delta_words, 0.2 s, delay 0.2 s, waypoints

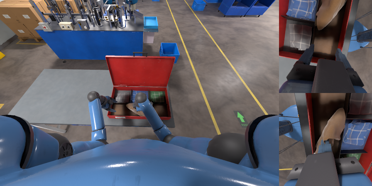R -15 754 309, -11 99 6, -17 -8 98, 2. L -215 745 328, 42 90 8, -2 10 -100, 75. Base. Head 0 58. Camera 1671, 0 85 53, 100 0 0

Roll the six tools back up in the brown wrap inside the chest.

R left 1 up 1 tipaway 0 close 2 L down 1 near 1 tipaway 1 B500500500 E504500
